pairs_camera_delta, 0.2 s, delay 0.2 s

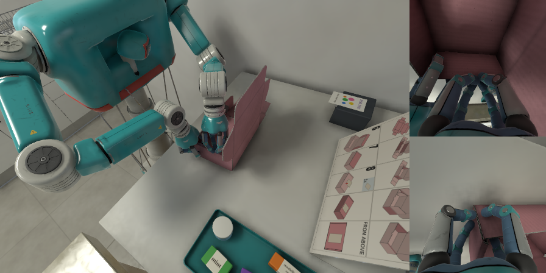R -31 47 716, 32 52 79, 88 -47 -5, 15, tips 0 -13 116, 17 0 118, 0 15 118, -17 0 118. L 38 40 642, 7 86 51, 94 -22 24, 7, tips 0 10 124, 3 0 119, 0 -10 124, -9 0 123. Base. Camera 605, -11 -64 -76

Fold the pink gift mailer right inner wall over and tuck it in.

R: position x=+1 y=+1 z=-1 rotation rx=+0.2 ry=+0.0 rz=+0.0 grip=-14 thumb thumb_x=+0 thumb_y=+1 thumb_z=-1 index index_x=-10 index_y=+0 index_z=-6 middle middle_x=+0 middle_y=-10 middle_z=-6 ring ring_x=+13 ring_y=-1 ring_z=-8 | L: position x=+5 y=+9 z=+18 rotation rx=+1.7 ry=-0.9 rz=-0.5 grip=-7 thumb thumb_x=+0 thumb_y=-1 thumb_z=-1 index index_x=+48 index_y=+0 index_z=+11 middle middle_x=+0 middle_y=+2 middle_z=-1 ring ring_x=+7 ring_y=+0 ring_z=-3
